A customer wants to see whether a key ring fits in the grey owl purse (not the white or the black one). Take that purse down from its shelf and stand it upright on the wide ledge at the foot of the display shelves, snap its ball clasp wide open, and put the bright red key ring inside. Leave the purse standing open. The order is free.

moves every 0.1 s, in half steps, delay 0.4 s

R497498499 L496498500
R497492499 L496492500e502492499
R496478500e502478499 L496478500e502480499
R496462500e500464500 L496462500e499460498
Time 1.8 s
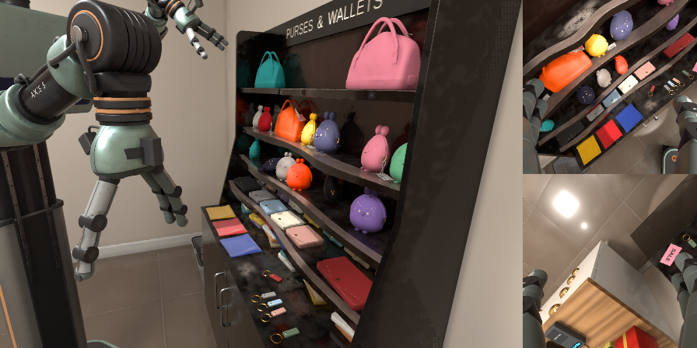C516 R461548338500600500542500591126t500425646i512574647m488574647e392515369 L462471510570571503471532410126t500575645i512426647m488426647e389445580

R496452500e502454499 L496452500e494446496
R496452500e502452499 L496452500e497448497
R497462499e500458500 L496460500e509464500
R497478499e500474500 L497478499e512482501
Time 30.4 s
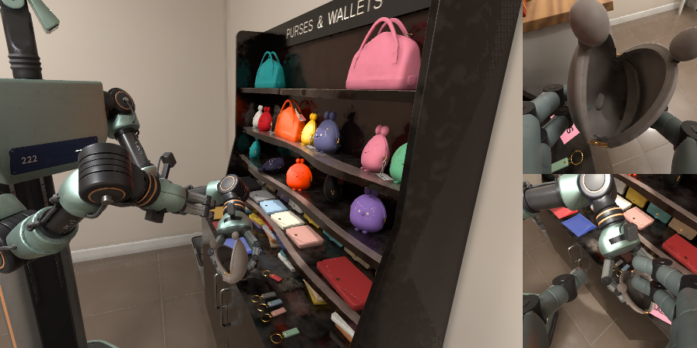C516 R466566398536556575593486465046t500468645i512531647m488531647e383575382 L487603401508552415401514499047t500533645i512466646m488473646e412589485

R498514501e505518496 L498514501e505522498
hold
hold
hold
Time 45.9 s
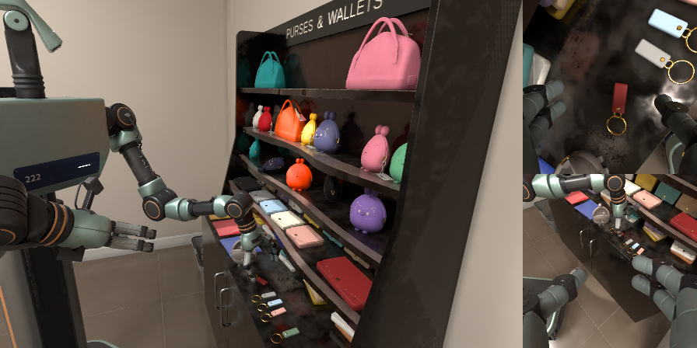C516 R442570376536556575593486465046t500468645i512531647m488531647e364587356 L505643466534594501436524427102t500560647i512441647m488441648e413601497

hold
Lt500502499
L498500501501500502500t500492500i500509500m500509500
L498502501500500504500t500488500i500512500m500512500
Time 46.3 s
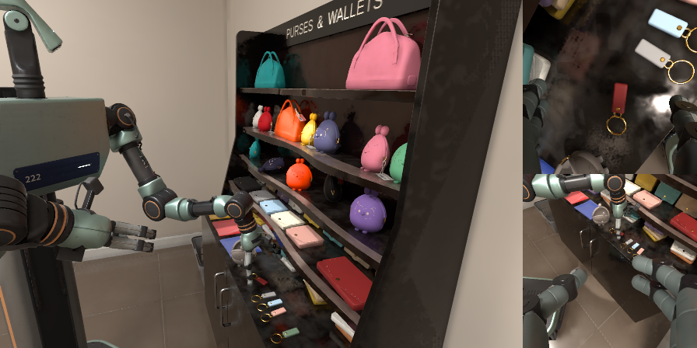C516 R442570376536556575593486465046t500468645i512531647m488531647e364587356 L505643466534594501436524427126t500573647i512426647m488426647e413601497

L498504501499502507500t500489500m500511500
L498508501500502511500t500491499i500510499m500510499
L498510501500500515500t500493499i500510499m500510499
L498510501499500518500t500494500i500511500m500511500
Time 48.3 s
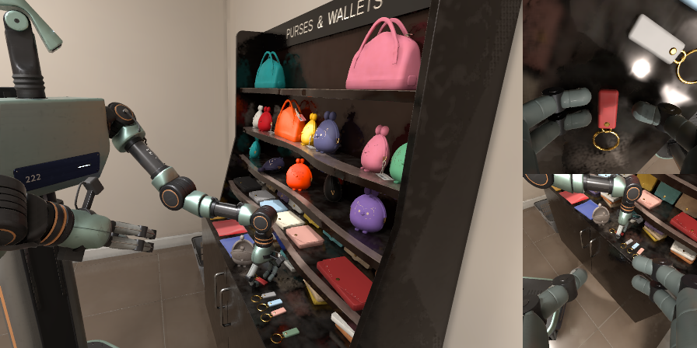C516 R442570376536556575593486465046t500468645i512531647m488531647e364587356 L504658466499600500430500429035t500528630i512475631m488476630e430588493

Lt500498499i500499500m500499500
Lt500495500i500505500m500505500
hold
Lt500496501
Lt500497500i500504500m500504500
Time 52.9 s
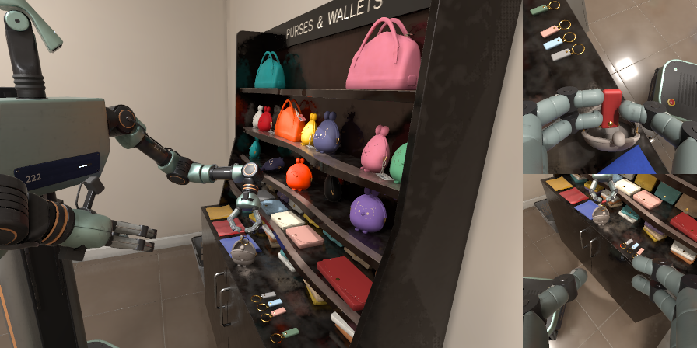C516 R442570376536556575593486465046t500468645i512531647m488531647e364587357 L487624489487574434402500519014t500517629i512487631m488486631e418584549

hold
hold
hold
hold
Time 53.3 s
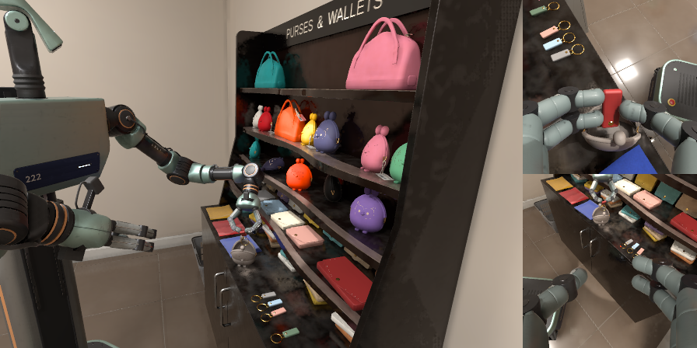C516 R442570376536556575593486465046t500468645i512531647m488531647e364587357 L487624489487574434402500519013t500517630i512487630m488487630e418584549

L497512499
L499528498500498500500
L499536498500496500500
L500536500
L498532501
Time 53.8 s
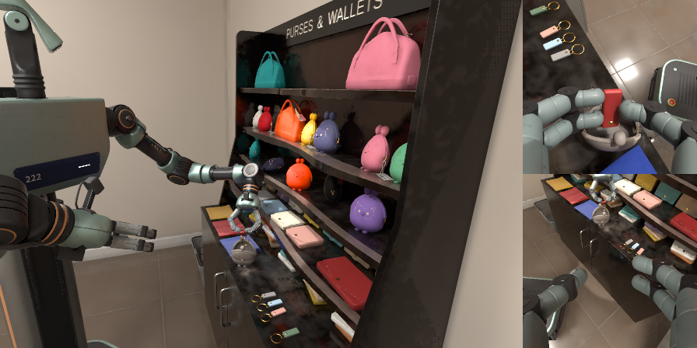C516 R442570376536556575593486465046t500468645i512531647m488531647e364587357 L487625489487574434402500519013t500517630i512487630m488487630e418584549

L498530501
L498522501
L497516499
L497508499
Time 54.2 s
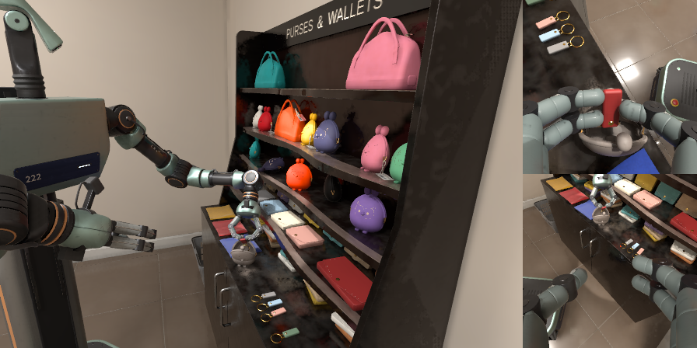C516 R442570376536556575593486465046t500468645i512531647m488531647e364587356 L487632488488574434402500518013t500517630i512487630m488487631e417587547

Li500502499m500502499
Lt500499499i500501500m500501500
Lt500501500i500499500m500499500
Lt500503500i500498500m500498500
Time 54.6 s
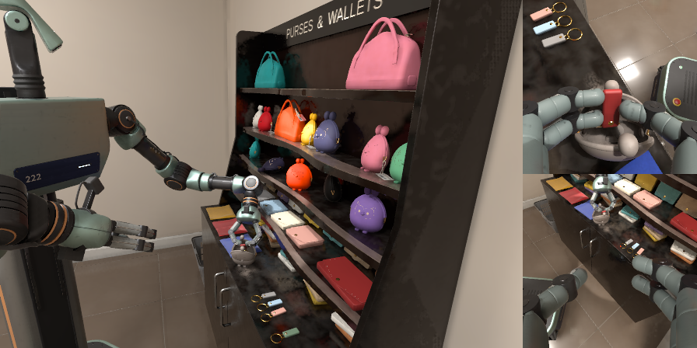C516 R442570376536556575593486465046t500468645i512531647m488531647e364587356 L487637488488574434402500518013t500517630i512487630m488487631e417588545

Lt500504500i500496500m500496500
Lt500505500i500493500m500493500
Lt500503499
hold
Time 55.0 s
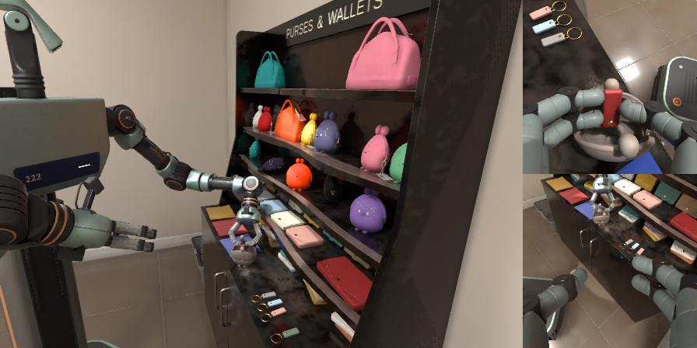C516 R442570376536556575593486465046t500468645i512531647m488531647e364587356 L487637488488574434402500518015t500518630i512486630m488486631e417588545

Li500498500
hold
hold
hold
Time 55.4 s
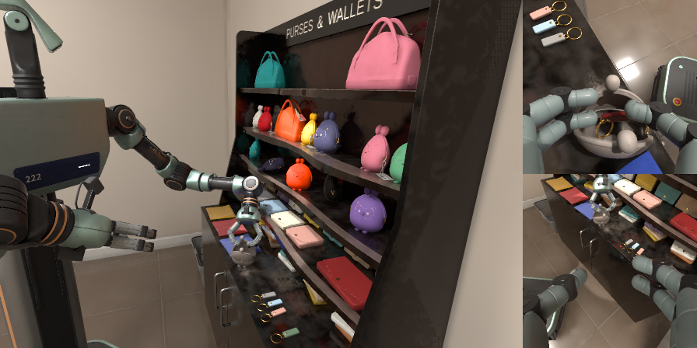C516 R442570376536556575593486465046t500468645i512531647m488531647e364587356 L487637488488574434402500518026t500522630i512480630m488480631e417588545

L498478501
L497458499t500501500i500498500m500498500
L490444498
L477442493t500503500i500496500m500496500
L452448484t500510501i500490500m500490500
L425454474t500503500i500497500m500497500
L412462469t500508502i500491503m500491503
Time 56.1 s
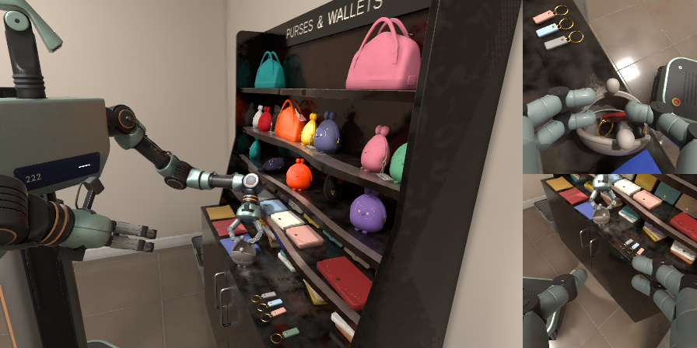C516 R442570376536556575593486465046t500468645i512531647m488531647e364587356 L487631488488574434402500518027t500523629i512479631m488479631e417586548

L414466468t500502501i500499500m500499500
L434474474t500507504i500490507m500490507
L461484486t500509510i500488513m500488513
L482492495t500511512
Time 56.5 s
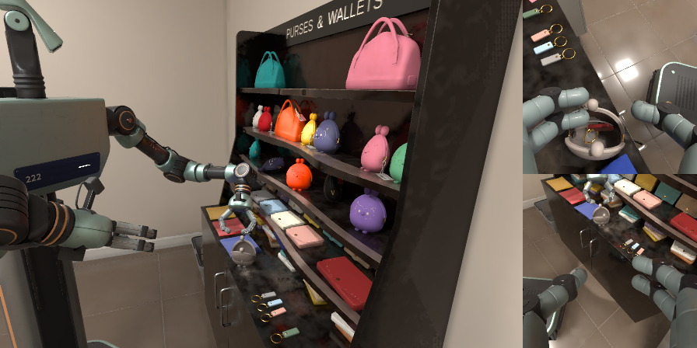C516 R442570376536556575593486465046t500468645i512531647m488531647e364587356 L476621484488575435402500518040t500529630i512472631m488472631e410581559

L493496499
Li500499502m500499502
Lt500504502
Lt500501500
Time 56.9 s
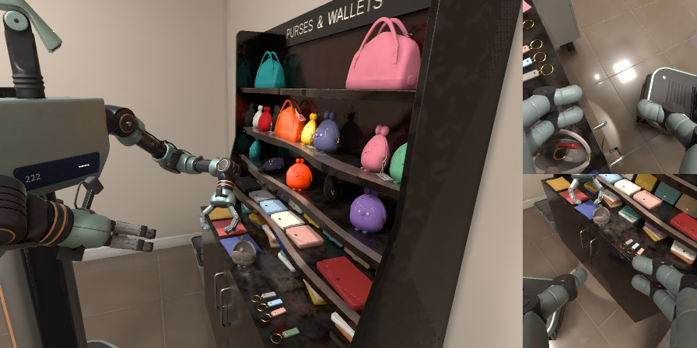C516 R442570376536556575593486465046t500468645i512531647m488531647e364587356 L465617480489575435402500518055t500536635i512463638m488463638e407577565

hold
hold
hold
hold
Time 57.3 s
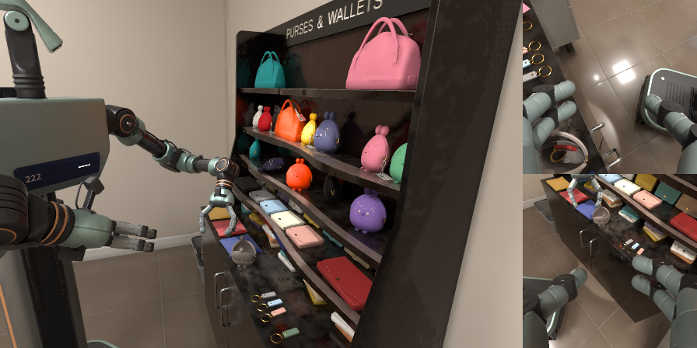C516 R442570376536556575593486465046t500468645i512531647m488531647e364587357 L464617480488574434402500518071t500545645i512457645m488457645e407576565

hold
hold
hold
hold
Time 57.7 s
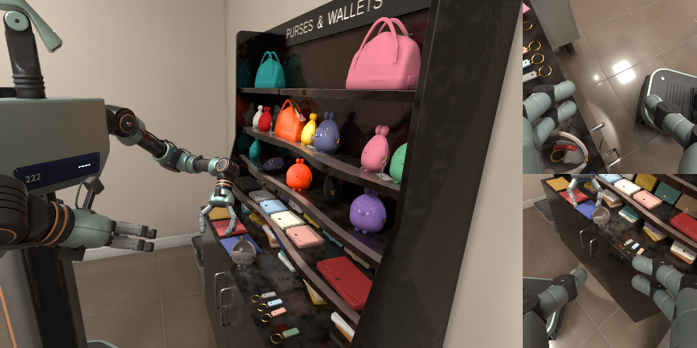C516 R442570376536556575593486465046t500468645i512531647m488531647e364587357 L464617480488574434402500518070t500544644i512457645m488457645e407576565

hold
hold
hold
hold
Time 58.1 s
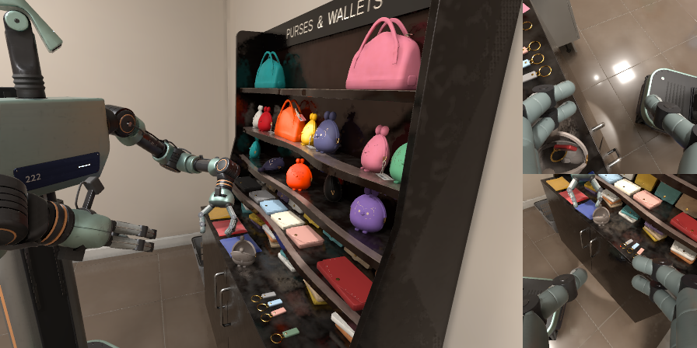C516 R442570376536556575593486465046t500468645i512531647m488531647e364587357 L464617480488574434402500518070t500544644i512457645m488457645e407576565

done
